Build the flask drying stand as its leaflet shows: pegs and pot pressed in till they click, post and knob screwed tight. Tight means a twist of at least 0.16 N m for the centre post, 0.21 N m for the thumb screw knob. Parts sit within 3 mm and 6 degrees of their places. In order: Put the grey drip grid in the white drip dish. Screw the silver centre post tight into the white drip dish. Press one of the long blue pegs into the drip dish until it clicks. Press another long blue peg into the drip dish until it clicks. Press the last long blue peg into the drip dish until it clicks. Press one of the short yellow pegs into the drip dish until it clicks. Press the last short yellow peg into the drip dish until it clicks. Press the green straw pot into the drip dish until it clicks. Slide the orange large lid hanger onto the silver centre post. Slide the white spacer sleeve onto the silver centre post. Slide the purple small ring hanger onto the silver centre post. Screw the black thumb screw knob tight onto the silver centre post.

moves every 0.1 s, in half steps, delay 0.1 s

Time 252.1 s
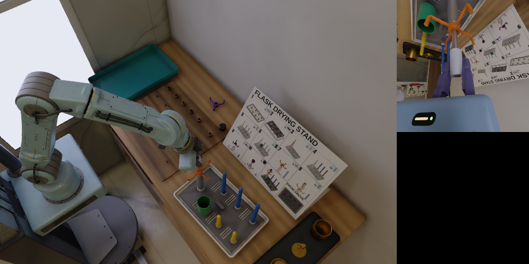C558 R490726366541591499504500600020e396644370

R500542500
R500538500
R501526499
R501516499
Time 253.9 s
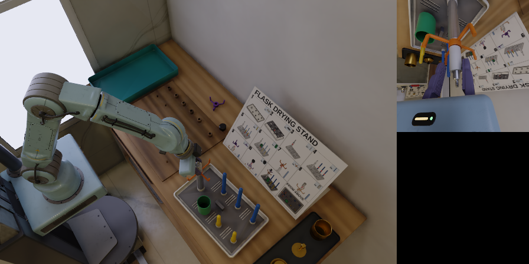C558 R488732367541591498505500600035e397644371

R465452533500514506500
R459478560502528513500
R462506581504542520500
R475524591508552524500
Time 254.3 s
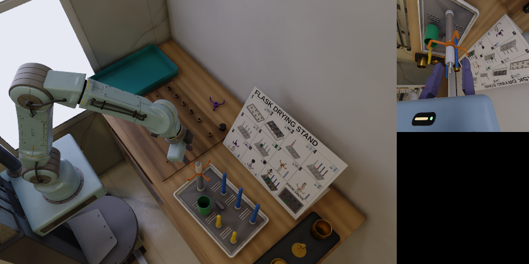C558 R481726376534594494520499598038e391642376

R485532591511560526500
R497538587513566528500
R507542585515566525500
R514544583520566523500
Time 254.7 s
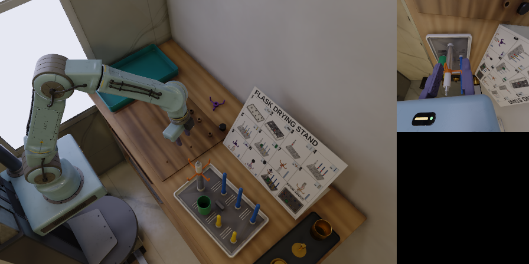C558 R478733395512599492562499578038e397647388

R520544585524566519500
R527548589523564516500
R530550589523558513500
R534552590525552509500e549550526
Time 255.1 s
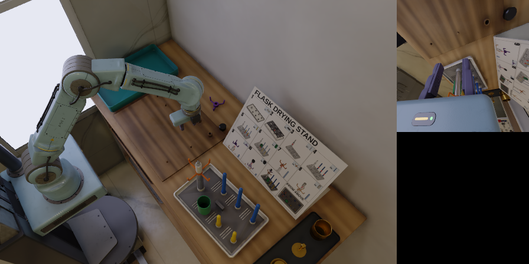C558 R483743414498600506592499540038e409657398

R538552586523548504500
R544554583520542502500
R547554583517534499500
R547552580515530498500
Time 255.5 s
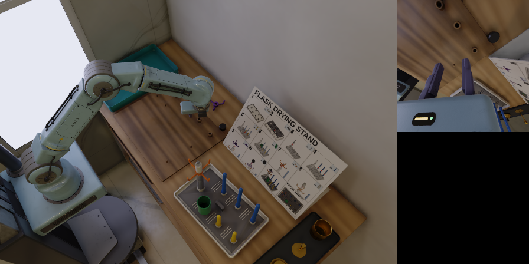C558 R492754433499598521600499507038e419668405

R547552580515530498500
R548554581515530498500
R548554578513530498500
R543548571513528498500
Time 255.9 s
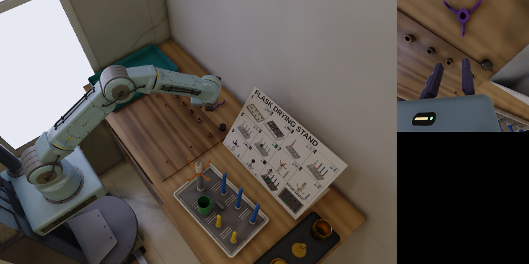C558 R502765450506595531599499483038e426682413

R536540559513522498500
R527528538508516497500
R517516523504510498500
R508506512
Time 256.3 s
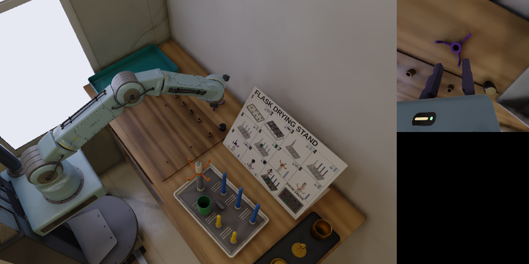C558 R509773461512593536595500468038e431695419

R503504503501500499500
hold
hold
hold
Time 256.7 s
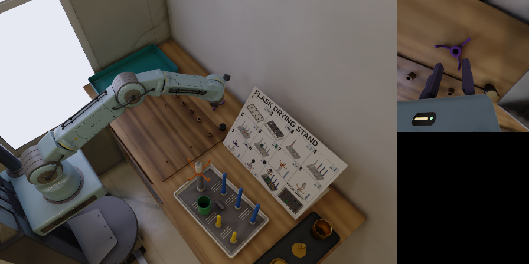C558 R509774462512592536595500468038e431697419

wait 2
R502508504
R502518507
R503532511
R504538514500498500500
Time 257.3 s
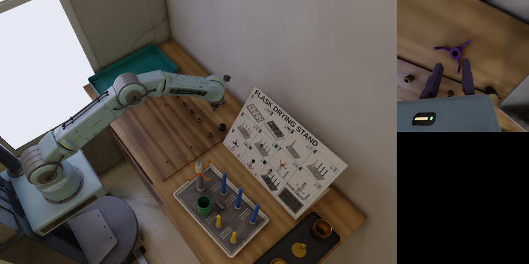C558 R510776463512592536595500468038e431699420

R504536514
R501528511
R498518509
R499512507
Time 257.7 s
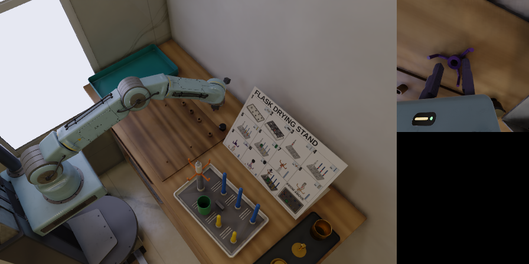C558 R510783466512592536595500469038e433705421

R500506503
hold
hold
R500498500500500500462
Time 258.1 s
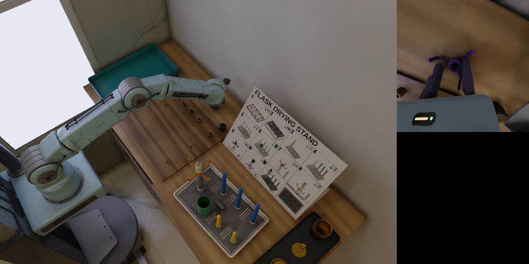C558 R510784467512592536595500469038e433706422

hold
hold
hold
hold
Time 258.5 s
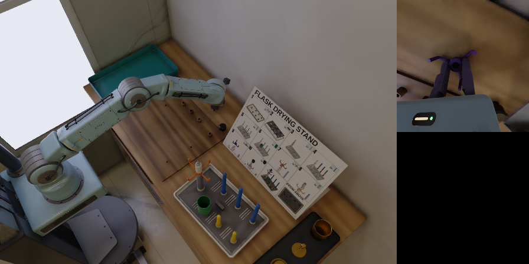C558 R510784467512592536595500469025e433706422

hold
hold
hold
R500490500
R500478500
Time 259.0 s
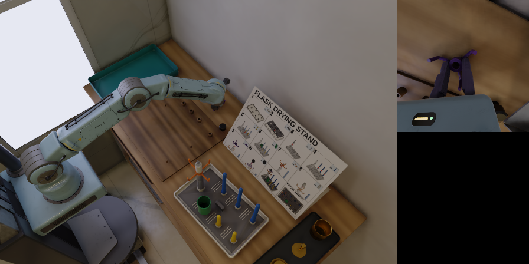C558 R510784467512592536595500469024e433706422

R500460500
R500452500
R500458500
R500474500
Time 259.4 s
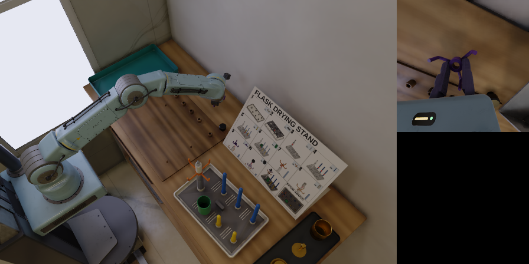C558 R510775467512592536595500469024e432702421

R500488500
R500496500
hold
hold
hold
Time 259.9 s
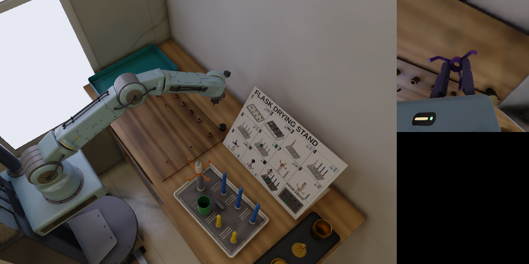C558 R510773467512592536595500469024e431700421

R498490490500502500500
R495480476500506500500
R491460457500510500500
R487446437500514500500
